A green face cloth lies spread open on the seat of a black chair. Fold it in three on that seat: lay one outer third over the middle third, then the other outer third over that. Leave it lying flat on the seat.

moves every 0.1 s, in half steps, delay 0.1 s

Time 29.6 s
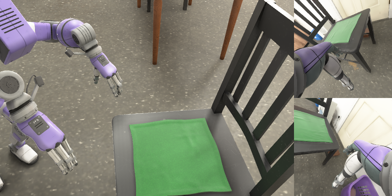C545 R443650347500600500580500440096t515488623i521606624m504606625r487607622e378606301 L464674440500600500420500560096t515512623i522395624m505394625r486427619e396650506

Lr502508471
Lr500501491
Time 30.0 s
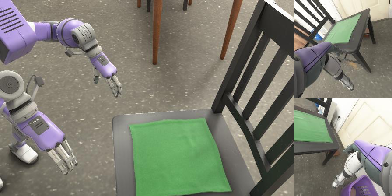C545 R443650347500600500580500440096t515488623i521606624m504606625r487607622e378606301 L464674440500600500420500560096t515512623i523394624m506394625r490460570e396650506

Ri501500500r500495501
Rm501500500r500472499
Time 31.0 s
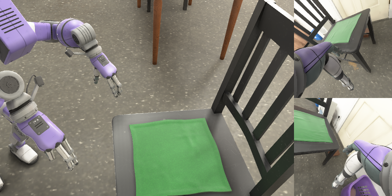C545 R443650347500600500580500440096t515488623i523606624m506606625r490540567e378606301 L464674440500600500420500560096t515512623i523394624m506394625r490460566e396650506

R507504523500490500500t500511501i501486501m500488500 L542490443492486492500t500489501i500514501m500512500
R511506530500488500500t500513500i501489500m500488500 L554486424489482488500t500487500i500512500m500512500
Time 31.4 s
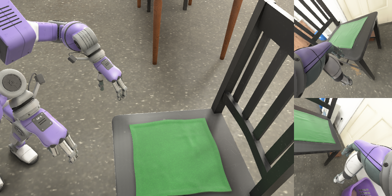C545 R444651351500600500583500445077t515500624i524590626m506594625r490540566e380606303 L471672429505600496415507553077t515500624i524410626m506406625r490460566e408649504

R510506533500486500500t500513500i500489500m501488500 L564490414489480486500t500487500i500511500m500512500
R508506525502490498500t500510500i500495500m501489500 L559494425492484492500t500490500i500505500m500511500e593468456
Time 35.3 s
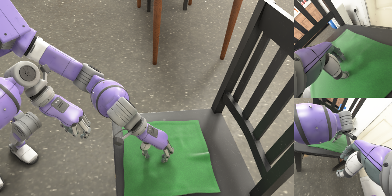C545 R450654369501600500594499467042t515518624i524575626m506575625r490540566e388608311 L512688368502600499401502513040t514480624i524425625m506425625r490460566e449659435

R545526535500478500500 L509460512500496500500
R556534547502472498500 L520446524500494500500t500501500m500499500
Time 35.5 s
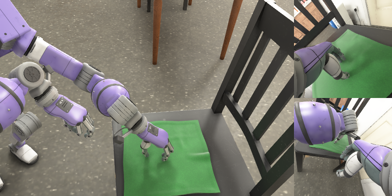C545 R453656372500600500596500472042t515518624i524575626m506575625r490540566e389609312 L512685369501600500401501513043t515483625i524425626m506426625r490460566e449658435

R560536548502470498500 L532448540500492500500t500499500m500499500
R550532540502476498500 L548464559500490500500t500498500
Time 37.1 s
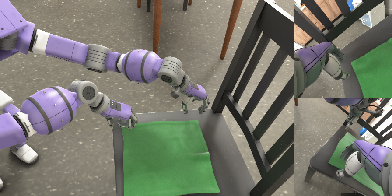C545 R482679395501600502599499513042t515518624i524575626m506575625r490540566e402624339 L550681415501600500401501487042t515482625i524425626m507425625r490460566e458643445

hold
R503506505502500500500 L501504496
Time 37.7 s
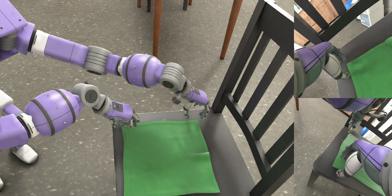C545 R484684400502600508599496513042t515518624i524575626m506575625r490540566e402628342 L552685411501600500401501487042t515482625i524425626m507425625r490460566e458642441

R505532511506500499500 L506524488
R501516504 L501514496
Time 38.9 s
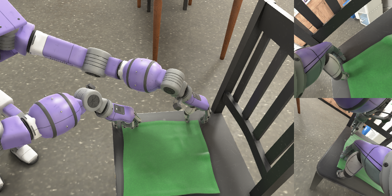C545 R485688402503599512599495513042t514518624i524575626m506575625r490540566e402632345 L552688410501600501401501488042t514482624i524425626m507425625r490460566e458641436

R504508501t501511498i499493499m500495499r500500497 Lt501500500i500501500m500501500r500500499
Rt502518496i499491498m500492498 L496510501t501496500i500503500m500503500r501500500
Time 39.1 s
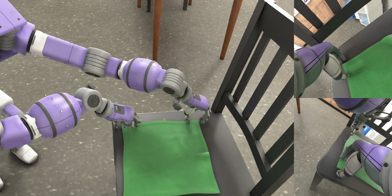C545 R485688402503599512599496513041t514518625i524573626m506574625r490540566e402632345 L552688409501600501401501488040t514481624i524427626m506427625r490460566e458641436

R504508499t501514497r500500497 L496510499i500505500m500505500r500500501
R504506499t501513496i500492498m500492498r500500497 L494510499m500505500
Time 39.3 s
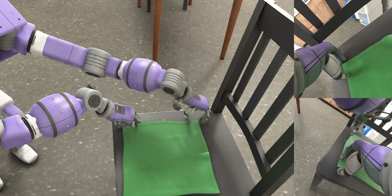C545 R485688403503599512599495513027t515528623i523568625m506571624r490540564e402632345 L552688409501600501401501488038t513481624i524428626m506427625r490460566e458642437

R504506499t501508498i500494499m500493499 Lt502496501i500506500m500505500
R504508499t500507499i500495500m500493499r500500497 L496510501m500504500
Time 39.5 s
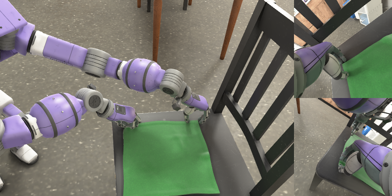C545 R486688403503599512599495513015t516536621i523564624m506567623r490540562e402632346 L552688409501600501401501488032t513478624i524431626m506431625r490460566e458642437

R504508499i499496500 L494510501t502493501i500505500m500505500
R504508499t500504499i499495499m499494499r500501497 Lt502495500m500504500
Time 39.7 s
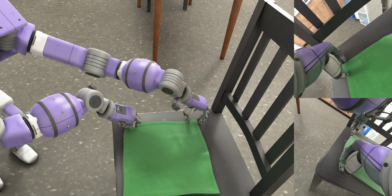C545 R486688403504599512599495513008t516540620i523561623m506564623r490540561e402632346 L551688409501600501401501488028t513477624i524435626m506434625r490460566e458643438

R504508499t501505499i500495499m499494499r500501497 L496512501t502494500i500505500m500505500
R504508499m500494499 L496512501t502493500m500504500
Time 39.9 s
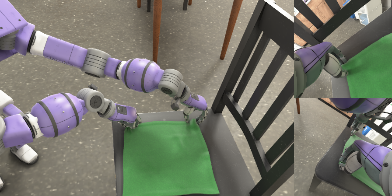C545 R487688403504599512599495513004t516541620i522559623m506562623r490541559e402632347 L551688409501600501401501488023t513475625i524437626m506437625r490460566e458643438

Rt501505499i500496500r500501498 L494512501i500505500m500505500
R502508500500500502500t501506498i499495499m500495499 Lt502497499i500502499m500501499
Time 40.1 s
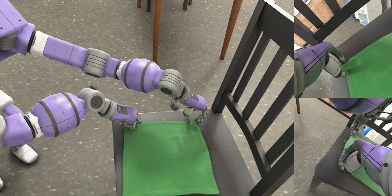C545 R487688403504599512599495513002t516542621i523558623m506560622r490541557e402632348 L550688409501600501401501488019t513473625i524440626m506439625r490460566e457644439

R504508499r500501499 L496510501t503489497i499506498m500505498r500500498
R504510501t500507498i499495499m499495500 L496510501t503482495i499509497m499507497r500500497
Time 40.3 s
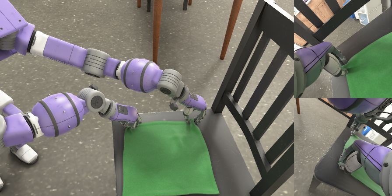C545 R487688403504599512599495513001t516542621i523557624m506559622r490542556e403632348 L550688409501600501401502488014t513471625i524442626m506442625r490460566e457644439

R504510499r500501500 L496510501t503479494i498509497m499509497
R502508500t501508497m500495499 Lr500500497
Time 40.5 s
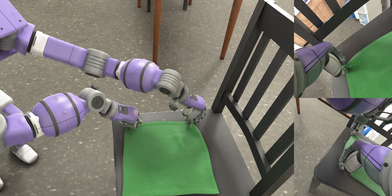C545 R488688403504599512599495513000t516541621i523556624m506558622r490543556e403632349 L549688409501600501401501488007t514467624i523446624m506444624r490460565e457645440

Rt501510497i500494498m500495499 Li499505498r500500497
Li499506498m500505498
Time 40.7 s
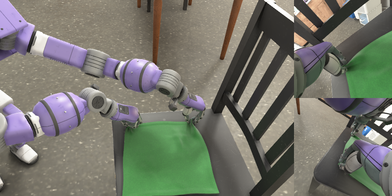C545 R488688403504599512599495513000t516541622i522556624m506557623r490543556e403632349 L549688409501600501401502488002t514464623i522447624m506446623r490460563e457645440

Lr500500497
Rt501510496m500495498 Lt503484495
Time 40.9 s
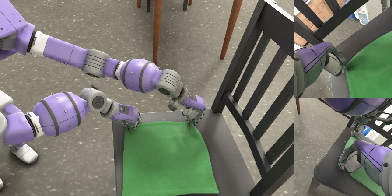C545 R488688403504599512599495513000t516541622i523555624m506557623r490543556e403632349 L549688409501600501401502488002t514464623i523447624m506446624r490460561e457645440

Rm500494498 Li499507498m500506498r500499497
R498506500 L501506504r500499497
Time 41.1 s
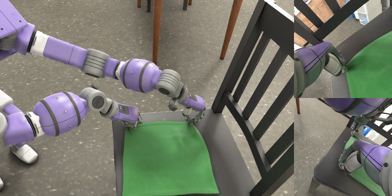C545 R488688403504599512599495513000t516542622i524555624m506557623r490543556e403632349 L549688409502600501401502488002t514464623i523447624m506447624r490460560e457645440

R497496505504500499500 L500496508t502483494
R497484513510502498500 L500484518504500499500i499508497m499507497r500499498
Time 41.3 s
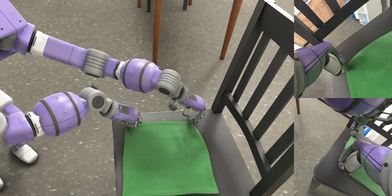C545 R488688403504599512599495513000t516542622i524555624m506557623r490543556e403632349 L549688409502600501401502488002t515464624i523448624m506447624r490459558e457645440

R495476530518502496500t501510496i498494498 L498476535506500501500t502482494
R492476547525502492500t500507498i499496499m500496499 L497474550510500500500i498508497r500498499
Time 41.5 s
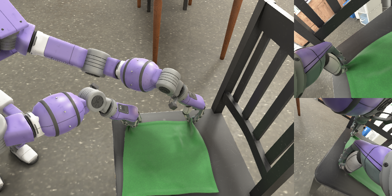C545 R488687404504599515599494513000t516542622i524555624m506556623r490543556e403632348 L549687411502600502401502488001t515464624i523448625m506447624r490459556e457645441

R488484564530504489500t499501500i500498500m500499500 L495482567512502499500
R486494573534506488500i500498500 L495492577515502501500
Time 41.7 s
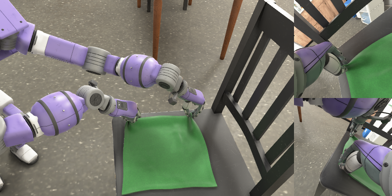C545 R487684409507597523599490511000t516542622i523555624m506556624r490543556e402633347 L549684416502600505401502488001t515464624i524448625m506447625r490458556e457645445

R485498577538504487500m500499500 L494496581515500501500m500508496
R487498577538504487500m500498500 L494496579515500501500i498509497
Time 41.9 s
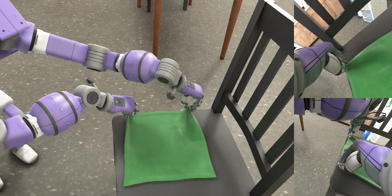C545 R486683417512593534599485508000t516541622i524555625m506556624r490543556e401636347 L548683424502599510401503489001t515463624i523448625m506447625r490457555e456645450

R487498577538504485500t500504499i499497499 L494496581515502501500
R487498569532504489500t500506499i499496499m500497499 L496496571513502501500t502482493
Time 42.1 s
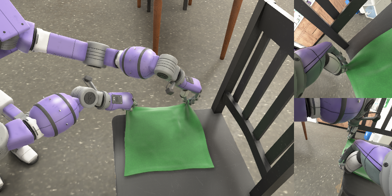C545 R485683425516587546598480504000t516541622i523555625m506556624r490543556e399642349 L547683432502599515401503489001t515463624i523448625m507447625r490457555e455645455

R492500539521504493500t501508497i499495498m500496498 L497498542
R499502513t500505499i500496499m500497499
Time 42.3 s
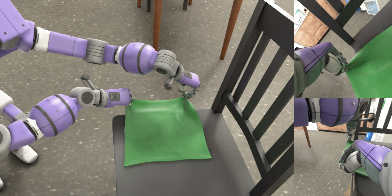C545 R484682433521580556597475500000t516541623i523555625m506555624r490543556e397647352 L547682440502598520401504490000t515463624i523448625m507447625r490457555e454644460

Rt500503499i500497499m500498499 L500500500
R500500500
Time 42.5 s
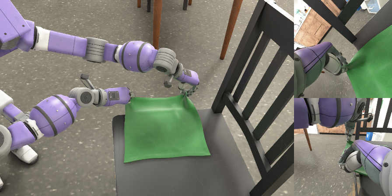C545 R484682435522578559597474498000t516542623i523554625m507555624r490543556e396649354 L547682442502598521401504491000t515463624i523448625m507447625r490457555e453644461

hold
hold
L500500500
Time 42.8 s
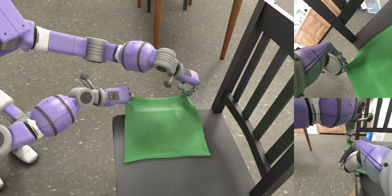C545 R484682435522578559597474498000t516541623i524554625m507555624r490543556e396649354 L547682442501598521401503490000t515463624i524448625m507447625r490457555e454644461

Le503494503
Le505484511
Le508474517
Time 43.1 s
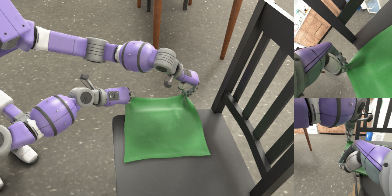C545 R484682435522578559597474498000t516541623i524554625m507555624r490543556e396649354 L547682442501598521401503490000t515463624i524448625m507447625r490457555e454644461

Le507468521
Le506470517
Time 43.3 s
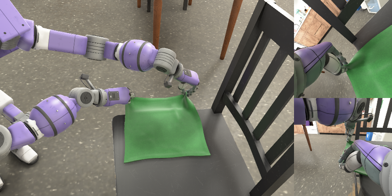C545 R484682435522578559597474498000t516541623i524554625m507555624r490543556e396649354 L547682442501598521401503490000t515463624i524448625m507447625r490457555e454641463

Le506470515
Le507468513
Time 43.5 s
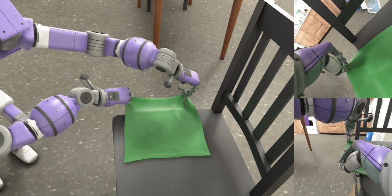C545 R484682435522578559597474498000t516541623i524554625m507555624r490543556e396649353 L547682442501598521401504490000t515463624i524448625m507447625r490457555e455638465

Le507470511
R502496498500498502500 L499494496503498497500e504476507
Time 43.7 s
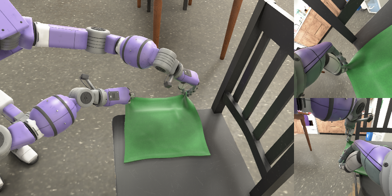C545 R484682435522578559597474498000t516541623i524554625m507555624r490543556e396649354 L547682442502598521401504490000t515463624i524448625m507447625r490457555e455635466

R504486491506498509500 L495482489510498491500
R506476482510498516500 L489472480519496485500
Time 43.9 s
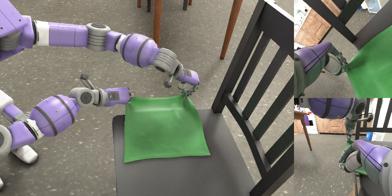C545 R484682435522578559597474498000t516541623i524554625m507555624r490543556e397649353 L547682442502598522401504490000t515463624i524448625m507447625r490457555e456632467

R508470473513498520500 L487464472526494480500
R510472465513496522500 L489466459528494477500
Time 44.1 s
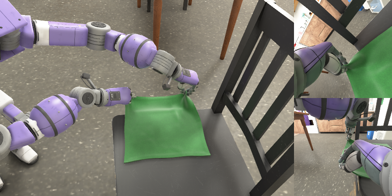C545 R484680433517577562598480498000t516541623i524554625m507555624r490543556e398646351 L546679440507596528401510489000t515463624i524448625m507447625r490457555e456632467

R511474450514496524500 L491468445530494477500
R512478438514496524500 L493476434530494477500
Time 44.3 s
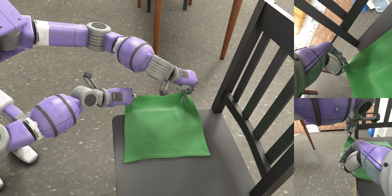C545 R485677430511575565599487498000t516541623i524554625m507555624r490543556e399642349 L545675437514592537403519488000t515463624i524448625m507447625r490457555e456632465

R511486430515496521500 L498484429528494477500
R508498428513498520500e494488466 L503500425524494480500
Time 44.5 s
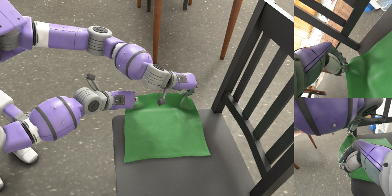C545 R486674424504572569600496499000t516541623i524554625m507555624r490543556e400638345 L544672430520586547405529489000t515463624i524448625m507447625r490457555e458634459

R507514423509498514500e492494467 L511518422521496485500
R505526425507498511500e491502471 L514534427516498488500e504512401
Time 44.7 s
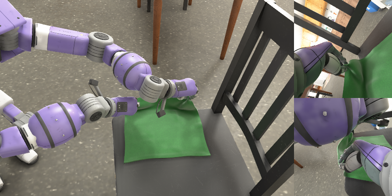C545 R487674417498569573600502500000t516541623i524554625m507555624r490543556e399637342 L545671423525580555407536489000t514463624i524448625m507447625r490457555e459636451

R499534441t500504499e487514478 L518540443e503502415
R495534458 L521542458503500497500e495502423
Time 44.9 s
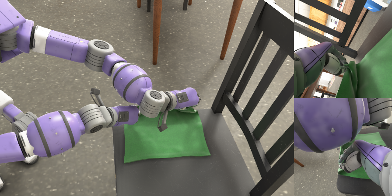C545 R487676409495567574600506501000t516541623i524554625m507555624r490543556e399637339 L547674416528575560409541491000t514463624i524448625m507447625r490457555e460638440

R490536465500500502500 L522544468
R488528474t500503499r500500501 L521538477500500498500t502483494m499507496r500500501
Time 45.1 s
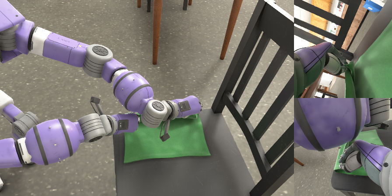C545 R486680404494566575600507501000t516541623i524554625m507555624r490543556e397639337 L549679411528574561410542491000t514463624i524448625m507447625r490457555e460638432

R484516485t499499500i499500500m500501500r500498504 L520522489t502490497i499503498m499502498r500502504
R485504495t499495501i500504500m500503501r500497507 L516506498t501499500i500496500m499496500r500503507
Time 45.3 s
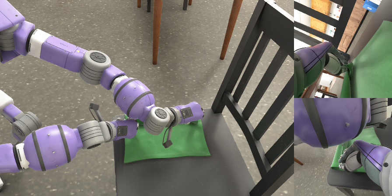C545 R485683401494566575600508501000t516541623i524554625m507555624r490543556e396641335 L551683409528574561410542491000t514463624i524448625m507447625r490457556e458638424

Rt499493501i500504500m500504501r500500507 Lt501503500i500493500m500494500r500504508
Rr500499506 Lt501504501i500494500m500495500r500501506
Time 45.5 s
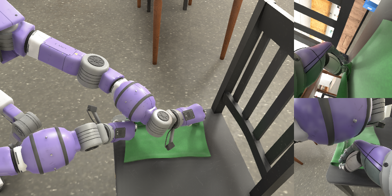C545 R484683401494566575600508501001t515540623i523555625m507556624r490541560e395642333 L553683408529574561410543491002t514463624i524446625m506445625r490459559e457638420

R500500502 Lt501504501i500495500m500496500r500500504
Li500498500m500499500
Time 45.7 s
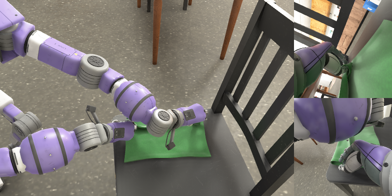C545 R483683400494566575600508501009t515535624i524559625m507559625r490541564e394642333 L553683408529574561410543491009t515465624i524442625m506441625r490461564e457638420

Lt500501500
Lt500499500i500501500
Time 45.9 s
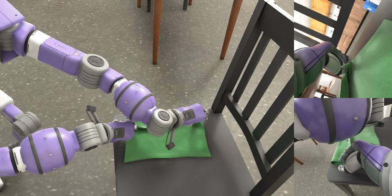C545 R483683401494566575600508501010t515534624i524559625m507559625r490540566e395642333 L553683408529574561410543491012t515467625i524439625m506439625r490460566e457638420

R496498499498500498500t500495500i500505500m500506500 L504498499498502500500t500504500i500496500m500495500
R489494496493500497500 L510494500492502502500
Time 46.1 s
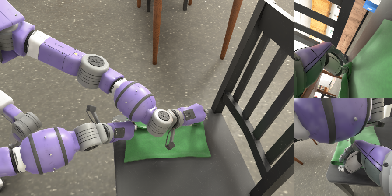C545 R483683401494566575600508501010t515534624i524559625m507559625r490540566e395642333 L553683408529574561410543491012t515467625i524440625m506440625r490460566e457638420

R488486491485498497500t500495500i500505500 L514486497482504504500t500505500i500495500
R491478486475496498500t500493500i500507500m500506500 L512478491471506507500t500507500i500493500m500494500
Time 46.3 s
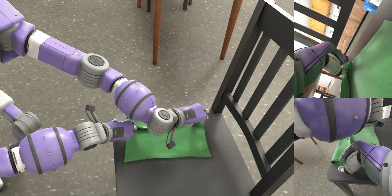C545 R482683400494568573600507501018t515531624i524563625m507564625r490540566e394641331 L554683408529575559410542491018t515469625i524437625m506436625r490460566e458638421

R496470482468496495500t500495500i500505500 L511470483465506508500t500504500i500496500m500496500
R499462476466496493500t500492500i500507500m500508500 L507462478461506509500t500508500i500493500m500493500
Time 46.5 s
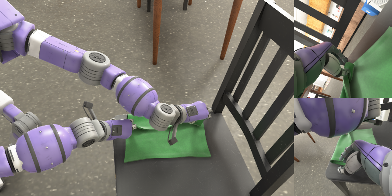C545 R481681399494574568600506502023t515528624i524566625m507566625r490540566e395637329 L555681407529581551409539489023t515472625i524434625m506434625r490460566e459636424

R503462469466496495500t500497500i500503500m500503500 L504464470461508509500t500503500i500497500m500497500
R507468459466496495500t500495500i500505500m500505500 L503470469463508508500t500506500i500494500m500494500
